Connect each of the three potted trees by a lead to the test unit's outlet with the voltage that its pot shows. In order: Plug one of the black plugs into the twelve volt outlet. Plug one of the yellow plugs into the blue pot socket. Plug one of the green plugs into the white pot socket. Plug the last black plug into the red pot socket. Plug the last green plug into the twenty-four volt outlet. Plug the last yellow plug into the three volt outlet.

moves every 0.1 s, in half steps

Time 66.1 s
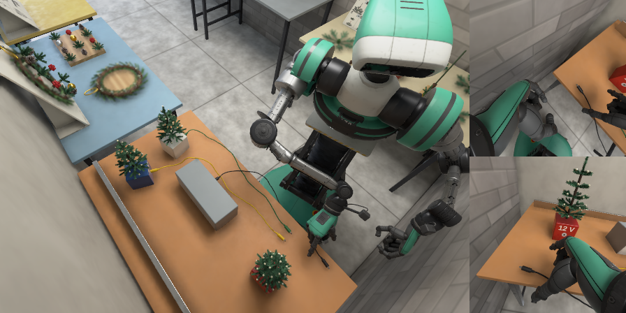C559 R581731297517588455412492453071t515488623i515604624m507543574r490540566l478539559e528679382 L624720300433568530484447583015t517474607i517432608m507456575r490460566l479460559e709698366

B502512501
hold
hold
hold
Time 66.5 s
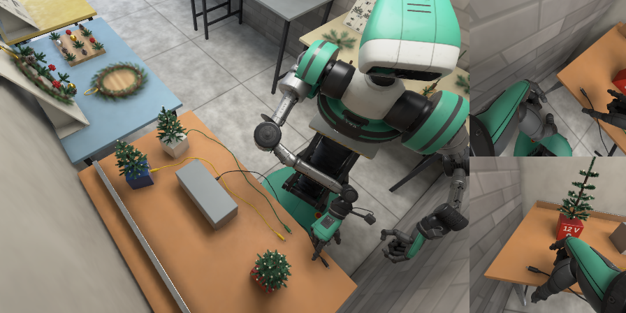C559 R583731295517588455412492453071t515488623i515604624m507543574r490540566l478539559e530679380 L627720298433568530483447583015t517474607i517432608m507456575r490460566l479460559e712698364

hold
hold
hold
hold
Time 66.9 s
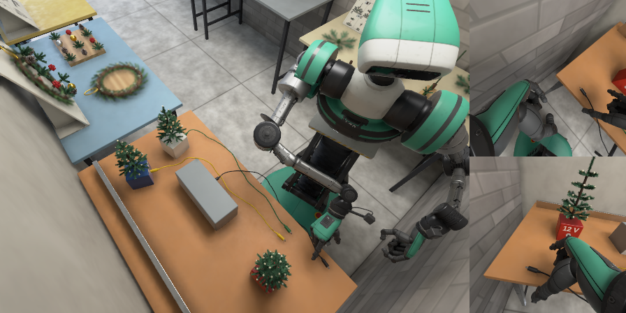C559 R583731295517588455412492453071t515488623i515604624m507543574r490540566l478539559e530679380 L627720298433568530483447583015t517474607i517432608m507456575r490460566l479460559e712698364

hold
hold
hold
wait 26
Rt500503501i500499500
